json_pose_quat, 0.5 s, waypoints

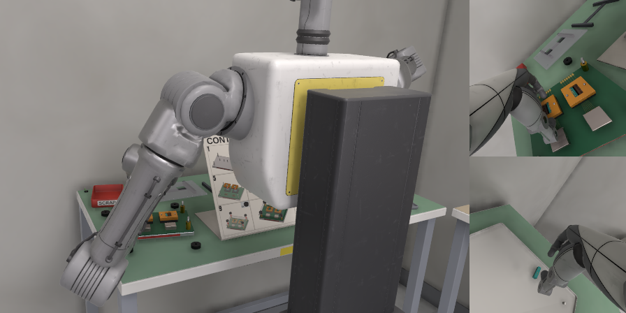R 600 -663 80, 0 0 -100, 18 -98 0, 19, tips 16 26 122, 17 75 123, 7 47 80, -11 44 71. L 497 199 33, 0 0 -100, -97 25 0, 29, tips 15 -19 122, 16 -82 124, 7 -47 81, -11 -43 71. Base. Camera -638 564 589, 83 -48 -30, -49 -87 4
{"right": {"position": [0.600, -0.663, 0.080], "rotation": [0.001, -0.996, -0.091, 0.000], "gripper": 0.019, "thumb": [0.016, 0.026, 0.122], "index": [0.017, 0.075, 0.123], "middle": [0.007, 0.047, 0.080], "ring": [-0.011, 0.044, 0.071]}, "left": {"position": [0.497, 0.199, 0.033], "rotation": [0.002, 0.613, -0.790, 0.001], "gripper": 0.029, "thumb": [0.015, -0.019, 0.122], "index": [0.016, -0.082, 0.124], "middle": [0.007, -0.047, 0.081], "ring": [-0.011, -0.043, 0.071]}, "base": [0.000, 0.000, 0.000]}

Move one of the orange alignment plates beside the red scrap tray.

{"right": {"thumb": [0.015, 0.025, 0.122]}, "left": {"rotation": [0.001, 0.613, -0.790, 0.001], "gripper": 0.020, "thumb": [0.016, -0.023, 0.122], "index": [0.017, -0.076, 0.124], "ring": [-0.011, -0.043, 0.072]}}
